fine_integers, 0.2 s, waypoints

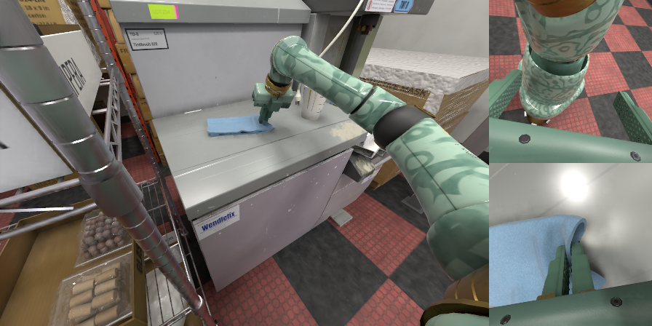R 708 -375 873, 39 -1 -92, -34 -93 -13, 5. L 152 354 874, -38 -75 -53, -91 40 9, 110. Camera 270 -43 1124, 67 -39 -63, -51 -86 0
70813,-37523,87274,-29679,5557,-6125,537,15248,35440,87428,12469,-18010,5756,11000

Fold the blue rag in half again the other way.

71256,-36483,90096,-29409,5576,-6202,333,15259,35441,87444,12469,-18012,5755,11000
